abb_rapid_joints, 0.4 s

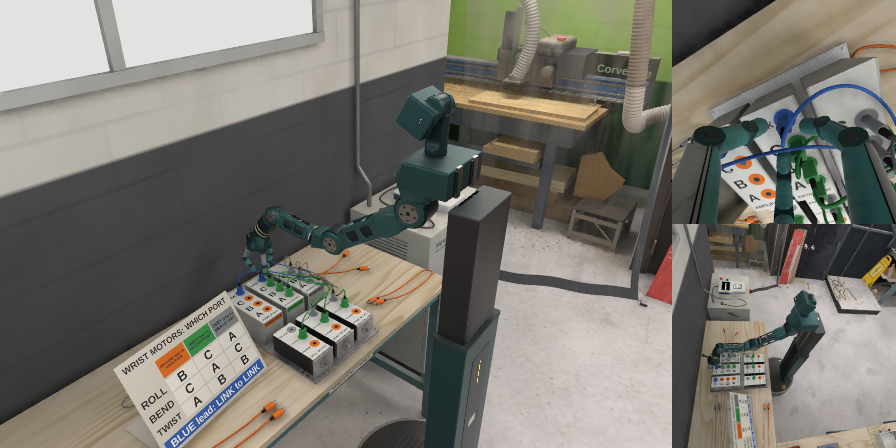R joints -6 50 52 20 -66 152, 681 105 162, -1 4 -100, -84 -54 -2, 42, tips 0 -30 152, 25 14 153, -25 15 153. Torso joints 752. Base. Camera -600 1182 1252, 56 -67 -48, -77 -63 -2
MoveAbsJ [-6.0,49.7,51.9,20.5,-65.9,151.7], vmax, fine, tool0;
g_MoveTo 41.8;
Set_thumb [0.0,-29.6,152.2];
Set_index [24.9,14.4,152.8];
Set_middle [-25.3,14.6,152.6];
Set_torso [752.2];
Set_base [0.0,0.0,0.0];

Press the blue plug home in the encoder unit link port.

MoveAbsJ [-6.0,49.6,49.7,21.0,-63.8,150.5], vmax, fine, tool0;
g_MoveTo 29.6;
Set_thumb [0.0,-25.6,152.2];
Set_index [18.1,10.8,151.9];
Set_middle [-19.1,10.7,151.6];
Set_base [0.1,0.0,0.0];
